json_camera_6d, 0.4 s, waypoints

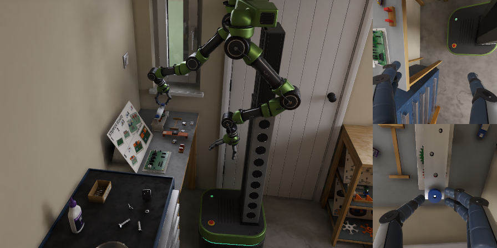R -177 -160 2486, -7 86 51, -100 -7 -1, 37, tips 0 -28 145, 12 26 147, -12 26 147. L 211 168 1950, -37 71 59, 91 42 7, 126, tips 0 75 145, 12 -74 147, -12 -74 147. Base. Camera 2083, 0 -85 -52
{"right": {"position": [-0.177, -0.160, 2.486], "rotation": [-0.031, 0.509, -0.860, -0.997, -0.072, -0.007], "gripper": 0.037, "thumb": [0.000, -0.028, 0.145], "index": [0.012, 0.026, 0.147], "middle": [-0.012, 0.026, 0.147]}, "left": {"position": [0.211, 0.168, 1.950], "rotation": [0.200, -0.562, 0.802, 0.905, 0.419, 0.067], "gripper": 0.126, "thumb": [0.000, 0.075, 0.145], "index": [0.012, -0.074, 0.147], "middle": [-0.012, -0.074, 0.147]}, "base": [0.000, 0.000, 0.000]}

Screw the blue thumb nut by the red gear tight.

{"right": {"position": [-0.176, -0.160, 2.488], "rotation": [0.887, 0.245, -0.391, -0.460, 0.417, -0.784], "gripper": 0.037, "thumb": [0.000, -0.028, 0.145], "index": [0.012, 0.026, 0.147], "middle": [-0.012, 0.027, 0.147]}, "left": {"position": [0.211, 0.168, 1.950], "rotation": [0.201, -0.563, 0.802, 0.905, 0.420, 0.068], "gripper": 0.126, "thumb": [0.000, 0.075, 0.145], "index": [0.012, -0.074, 0.147], "middle": [-0.012, -0.074, 0.147]}, "base": [0.000, 0.000, 0.000]}
